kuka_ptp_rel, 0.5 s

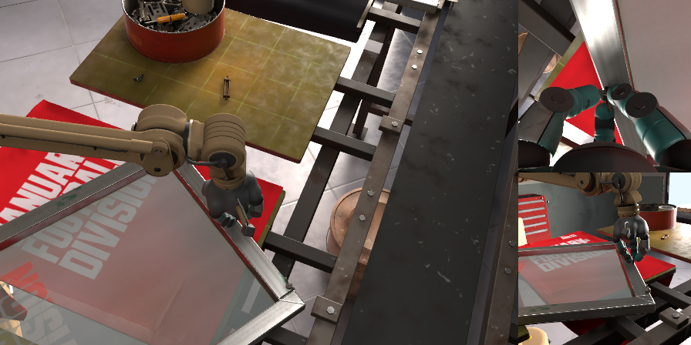R joints 23 80 98 0 84 -170, 779 -322 57, 10 -4 -99, -83 55 -11, 11, tips 0 -17 117, 13 7 121, -14 8 119. Torso joints 228. Camera 542 -850 1001, 27 52 -81, 92 -39 6

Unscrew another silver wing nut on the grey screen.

PTP_REL {A1 -0.02, A2 0.36, A3 -0.37, A4 0.01, A5 0.19, A6 -0.36}
GRIP(11.9)
SET_thumb({thumb_x -0.5, thumb_y -3.2, thumb_z 1.4})
SET_index({index_x 15.3, index_y 7.7, index_z 9.1})
SET_middle({middle_x -7.8, middle_y 0.2, middle_z 2.5})
